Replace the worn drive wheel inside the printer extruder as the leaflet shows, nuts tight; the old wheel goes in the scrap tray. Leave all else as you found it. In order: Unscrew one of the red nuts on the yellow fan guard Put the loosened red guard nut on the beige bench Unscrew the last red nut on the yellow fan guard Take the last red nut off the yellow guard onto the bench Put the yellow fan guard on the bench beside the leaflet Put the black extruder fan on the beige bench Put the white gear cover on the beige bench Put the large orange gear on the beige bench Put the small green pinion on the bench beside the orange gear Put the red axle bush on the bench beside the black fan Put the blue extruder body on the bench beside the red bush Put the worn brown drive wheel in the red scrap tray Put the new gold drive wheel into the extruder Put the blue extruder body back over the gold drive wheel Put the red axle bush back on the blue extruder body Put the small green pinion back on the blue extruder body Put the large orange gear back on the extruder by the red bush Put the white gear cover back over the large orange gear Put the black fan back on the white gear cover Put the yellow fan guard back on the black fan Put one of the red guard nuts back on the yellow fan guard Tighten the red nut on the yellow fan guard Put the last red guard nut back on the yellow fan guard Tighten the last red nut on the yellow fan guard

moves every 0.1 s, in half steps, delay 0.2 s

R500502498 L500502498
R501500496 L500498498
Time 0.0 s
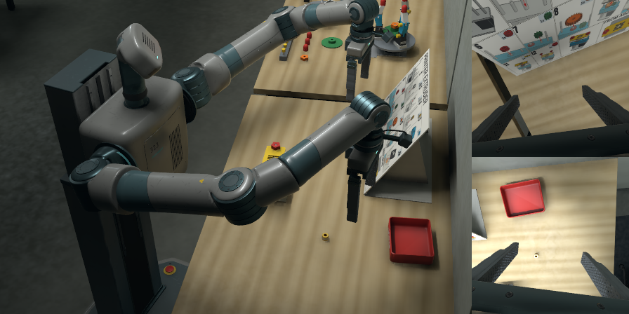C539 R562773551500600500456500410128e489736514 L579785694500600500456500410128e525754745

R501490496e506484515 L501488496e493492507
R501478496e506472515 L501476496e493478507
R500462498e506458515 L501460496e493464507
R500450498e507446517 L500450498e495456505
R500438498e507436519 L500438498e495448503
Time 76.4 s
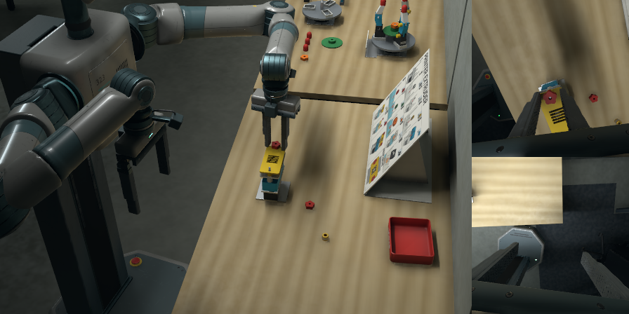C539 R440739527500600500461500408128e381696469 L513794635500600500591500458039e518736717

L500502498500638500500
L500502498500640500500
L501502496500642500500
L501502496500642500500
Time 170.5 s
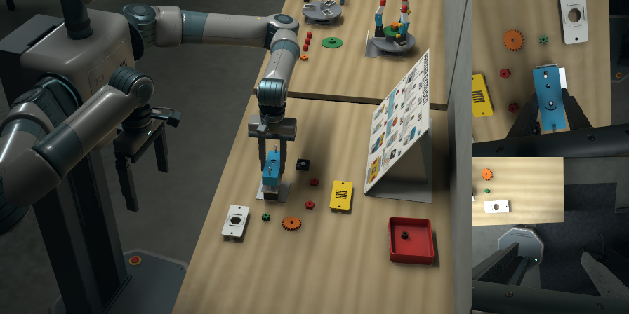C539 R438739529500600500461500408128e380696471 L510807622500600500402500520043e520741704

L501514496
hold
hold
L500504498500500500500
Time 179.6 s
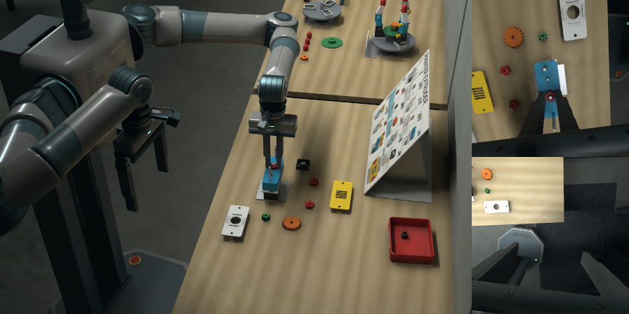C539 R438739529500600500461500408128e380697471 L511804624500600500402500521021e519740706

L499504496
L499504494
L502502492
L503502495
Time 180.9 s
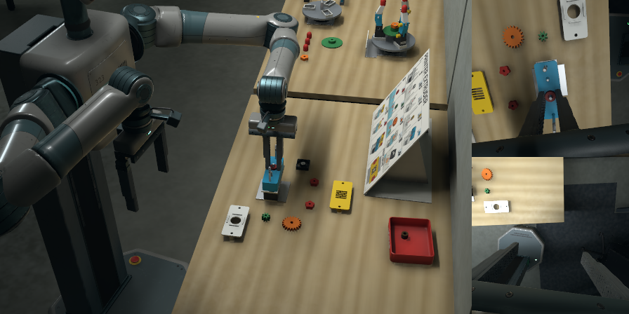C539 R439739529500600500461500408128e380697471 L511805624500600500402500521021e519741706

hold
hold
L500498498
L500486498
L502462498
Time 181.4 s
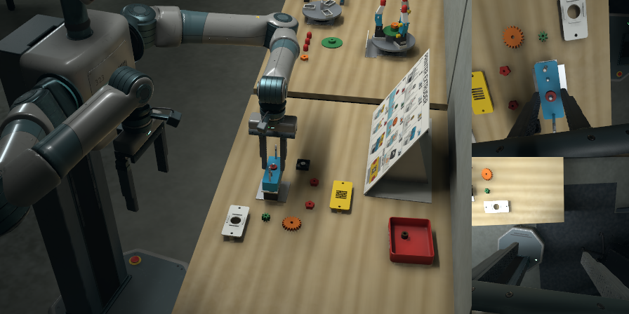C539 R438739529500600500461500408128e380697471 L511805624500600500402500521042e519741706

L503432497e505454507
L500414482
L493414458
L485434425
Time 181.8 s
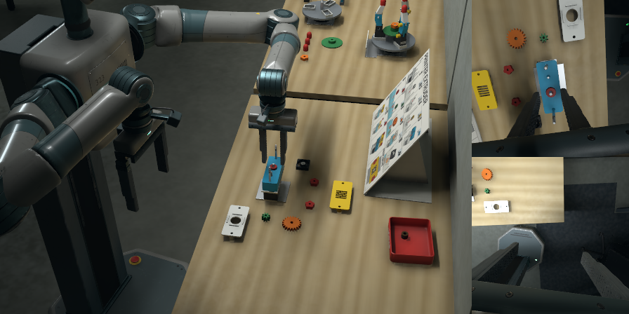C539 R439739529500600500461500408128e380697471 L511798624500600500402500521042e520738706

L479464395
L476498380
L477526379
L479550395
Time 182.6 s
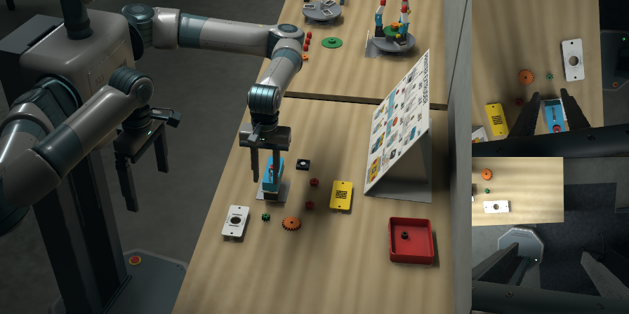C539 R438739529500600500461500408128e380696471 L504795595500600501402500521042e522734676

L501600494
L501588496
L500570498
L501544496
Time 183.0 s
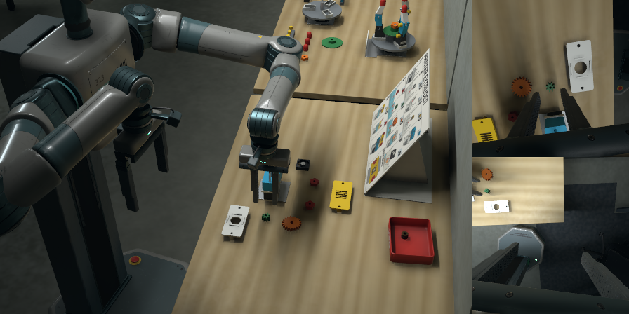C539 R439739529500600500461500408128e380696471 L504812593500600501402500521042e520743673

hold
hold
hold
hold
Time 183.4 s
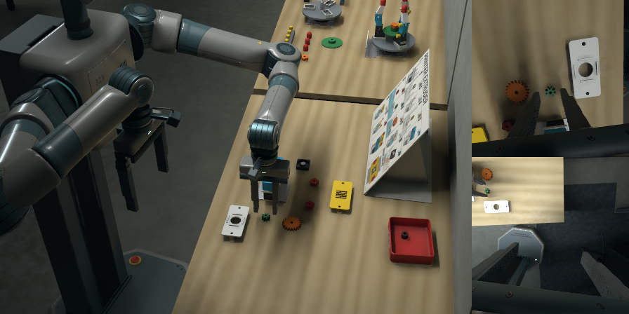C539 R438739529500600500461500408128e380696471 L504819593500600500402500521042e519748674

L502510498
L502518498
L502530498
L500538498
L500538498
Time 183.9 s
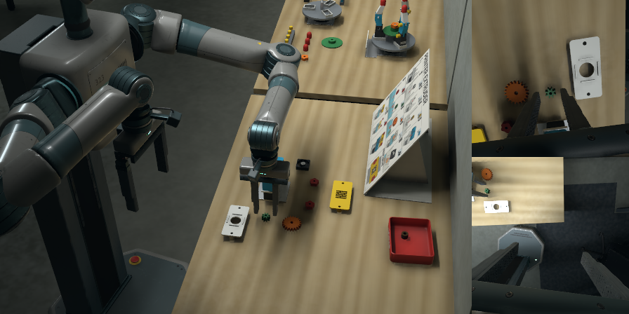C539 R438739529500600500461500408128e380696471 L504820593500600500402500521042e519749674

L500530498
L503518497
L501510496
hold
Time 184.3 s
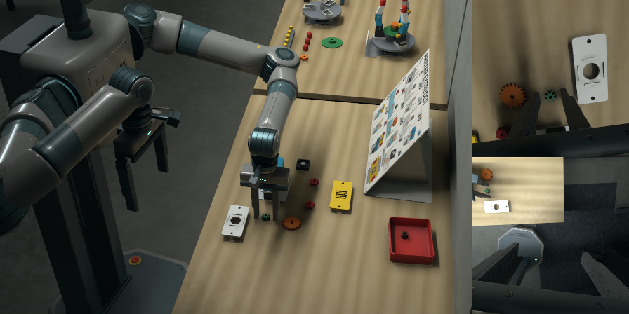C539 R439739529500600500461500408128e380696471 L504825593500600500402500521042e518752674

hold
L500502498500500500468
hold
hold
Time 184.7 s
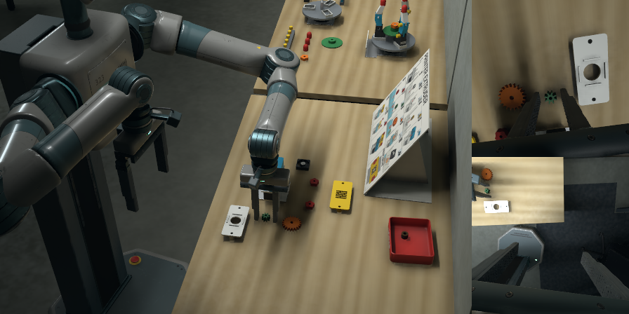C539 R438739529500600500461500408128e380696471 L504826593500600500402500521042e518753674

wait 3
L502492498
L502476498
L503450497
L501428496
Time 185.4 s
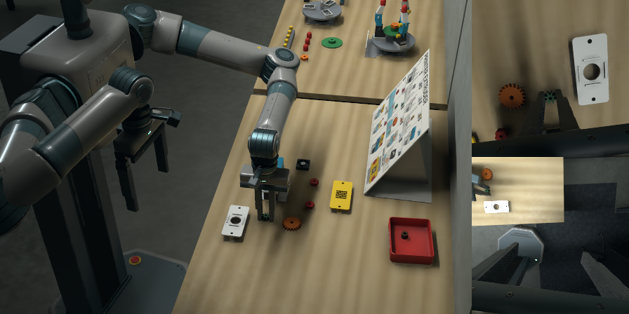C539 R439739529500600500461500408128e380696471 L504826593500600500402500521021e518753674

L501410496
L500400498e516436510
L502396500
L503396505
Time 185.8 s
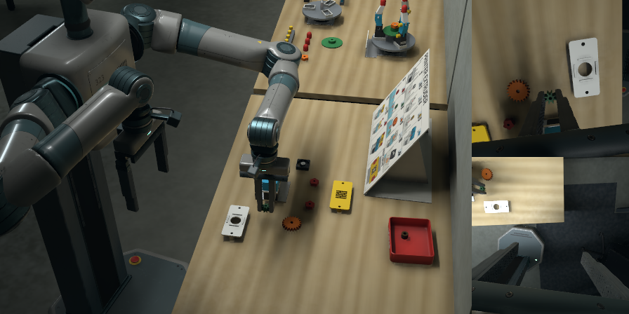C539 R439739529500600500461500408128e380696471 L504815593500600500402500521021e519747674

L504402519
L509408537
L515426565
L520446586
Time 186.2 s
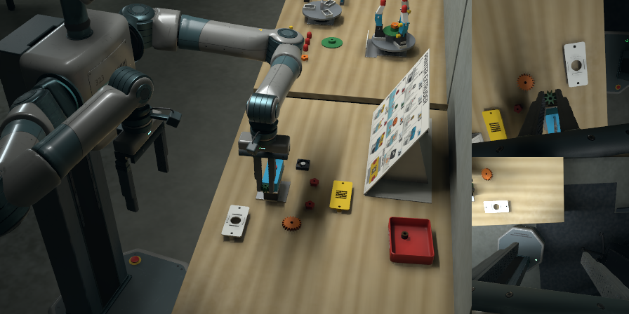C539 R438739529500600500461500408128e380696471 L504797594500600500402500521021e522736675

L522482597
L521516592
L513552562
L508572530
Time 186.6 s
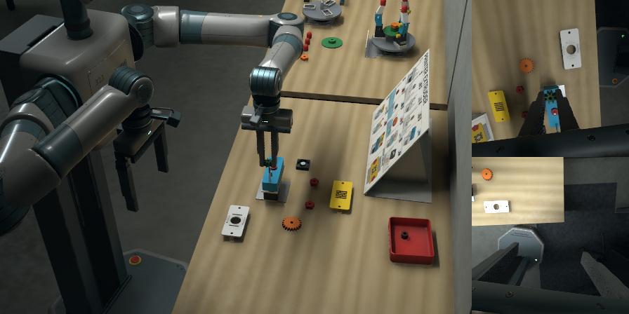C539 R438739529500600500461500408128e380696471 L507786607500600499402501521021e523730688

L503568507
L502552498
L503530497
L500516498
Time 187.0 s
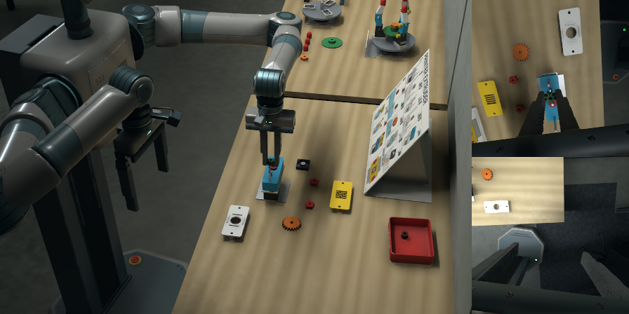C539 R439739529500600500461500408128e380697471 L509796615500600500402500521021e522736696

hold
hold
hold
hold
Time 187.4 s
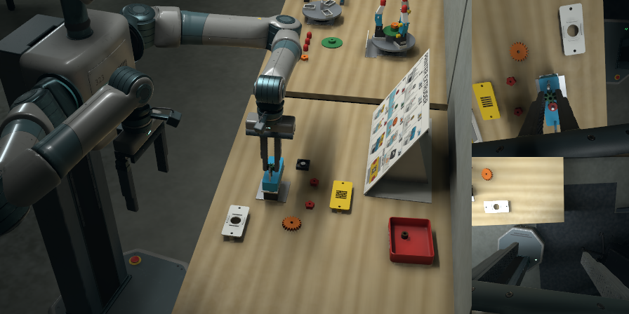C539 R438739529500600500461500408128e380696471 L509799615500600500402500521021e521738697

L501504496
L501508496
L501514496
L502518498
L502518498
L500520498e497504512
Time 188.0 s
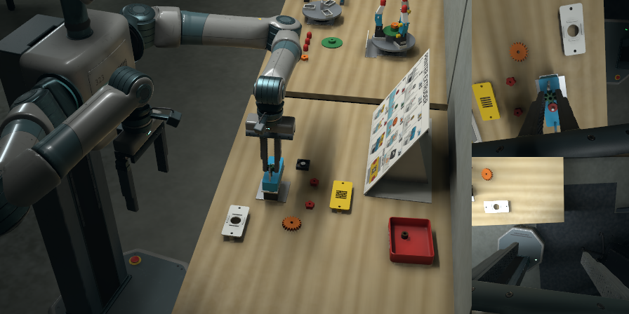C539 R438739529500600500461500408128e380696471 L509800615500600500402500521021e521738697

L500522498e497506514
L501522496e498504512
L503518497
hold
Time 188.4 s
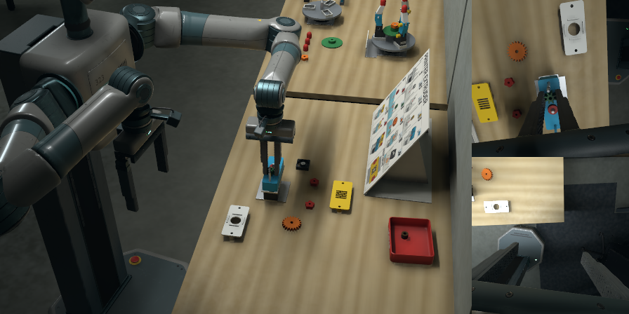C539 R438739529500600500461500408128e380696471 L509803615500600500402500521021e521740697

hold
L500504498
hold
hold
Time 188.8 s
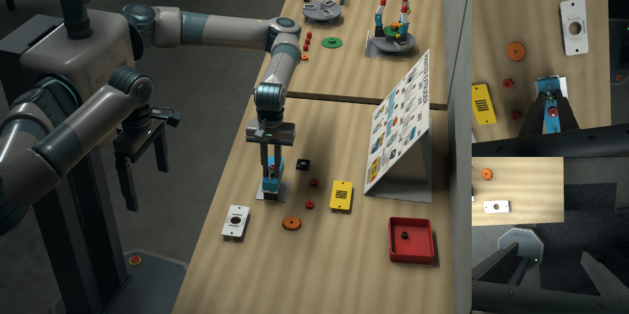C539 R438739529500600500461500408128e380696471 L509805615500600500402500521021e521740697

L500504498500500500520
hold
hold
hold
L503496497
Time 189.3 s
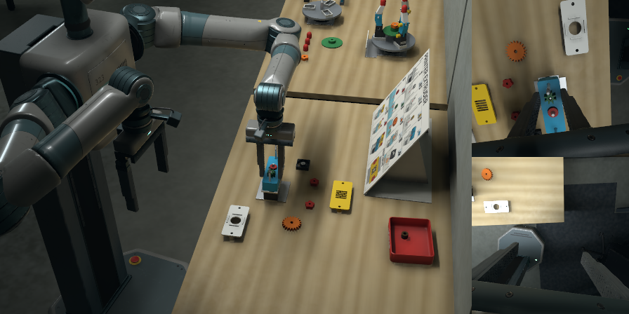C539 R439739529500600500461500408128e380696471 L509805615500600500402500521041e521740697

L503484497
L503458497
L501430496
L508414481500500500530
L520416455
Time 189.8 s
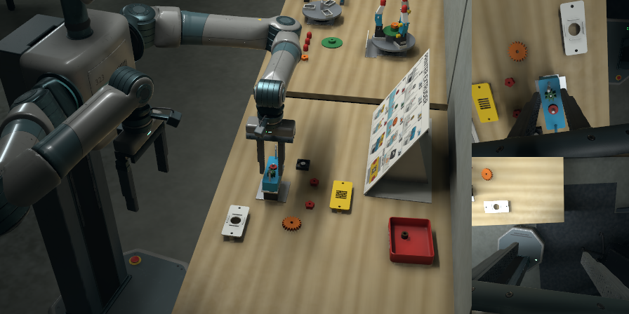C539 R439739529500600500461500408128e380696471 L509801615500600500402500521041e521739697

L535440424
L546470397
L551502386
L550532390
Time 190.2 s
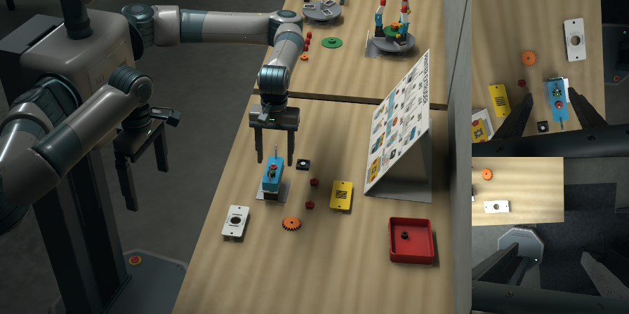C539 R438739529500600500461500408128e380696471 L512788608500600500402500521071e523731691

L542556409
L533576431
L519592457
L511600476e491550492
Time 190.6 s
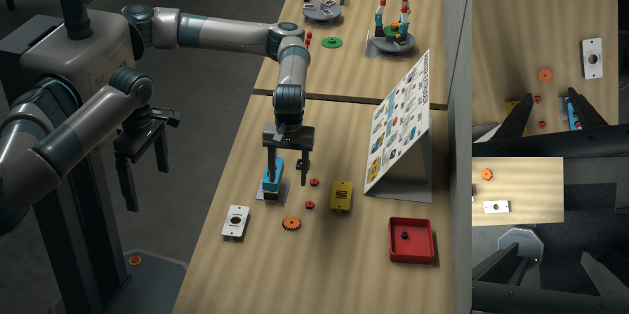C539 R439739529500600500461500408128e380696471 L520792590499600500402499521071e522732674

L506604489e492550507
L503602495e492550509
L501592496e492548510
L500570498e494536511
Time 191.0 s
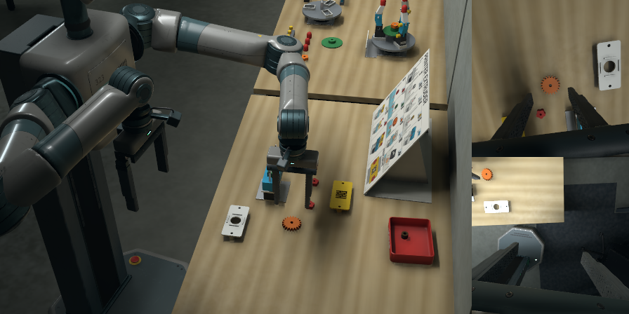C539 R439739529500600500461500408128e380696471 L522809586500600500402500521071e520740669

L500546498
hold
hold
hold
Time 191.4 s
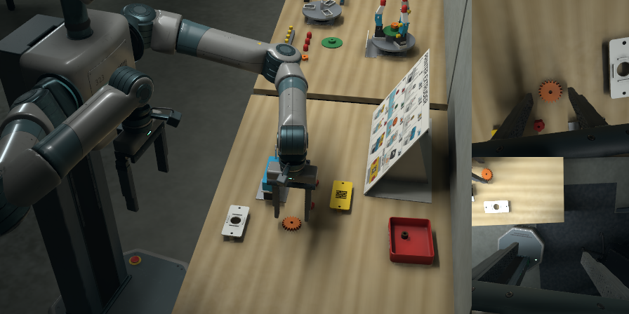C539 R439739529500600500461500408128e380696471 L522820586500600500402500521071e519747669

hold
L503508497
L503516497
L501526496
L500534498
